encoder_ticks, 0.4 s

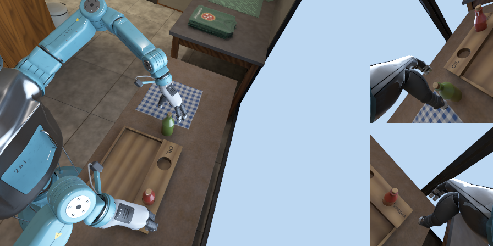R joints 110 34 -75 104 68 -94 66, 560 -130 212, 0 0 -100, 100 0 0, 62, tips 15 8 125, 21 85 125, 4 86 125. L joints -30 126 39 100 109 -41 8, 570 295 154, 0 0 -100, -90 43 0, 90, tips 16 6 124, 21 -99 125, 4 -100 125. Torso joints 230. Base. Camera 618 -215 827, 2 58 -82, 97 18 15
3302,2439,1198,3231,2816,977,2796,62,15,8,125,21,85,125,4,86,125,1702,3479,2493,3189,3293,1581,2143,90,16,6,124,21,-99,125,4,-100,125,230,0,0,2048

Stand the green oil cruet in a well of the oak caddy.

3302,2438,1198,3230,2816,977,2796,62,15,9,125,21,85,125,4,85,125,1656,3472,2478,3208,3237,1637,2175,80,16,-5,126,21,-94,127,4,-97,125,230,0,0,2048
